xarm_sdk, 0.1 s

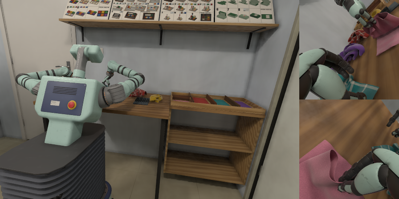R 546 -10 885, 0 -32 -95, 0 95 -32, 0, tips 12 32 105, 18 41 105, 2 40 106. L 576 220 883, 18 -35 -92, -43 82 -39, 39, tips 13 -14 105, 18 -65 105, 3 -66 105. Base. Camera -641 -544 1158, 95 13 -27, 15 -99 6
right.set_servo_cartesian([546.0, -9.6, 884.8, -161.0, 0.1, -179.7])
right.set_gripper_position(0)
right.move_thumb(11.8, 32.2, 105.5)
right.move_index(17.7, 41.2, 105.2)
right.move_middle(1.8, 39.7, 105.8)
left.set_servo_cartesian([575.6, 220.3, 882.8, -157.1, -0.1, -152.5])
left.set_gripper_position(410)
left.move_thumb(13.0, -14.1, 104.5)
left.move_index(17.8, -65.3, 105.2)
left.move_middle(3.5, -65.7, 105.1)
base.move(0.0, 0.0, 0.0)

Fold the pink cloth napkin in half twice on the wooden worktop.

right.set_servo_cartesian([546.4, -31.8, 893.0, -168.0, -0.1, -179.7])
right.move_thumb(14.6, 52.8, 97.6)
right.move_index(16.4, 30.2, 100.6)
right.move_middle(4.1, 33.4, 102.0)
left.set_servo_cartesian([575.8, 200.1, 884.1, -158.0, 0.4, -154.3])
left.set_gripper_position(400)
left.move_thumb(12.5, -13.7, 104.5)
left.move_index(17.7, -64.7, 105.2)
left.move_middle(3.6, -65.3, 105.1)
base.move(0.0, 0.2, 0.0)
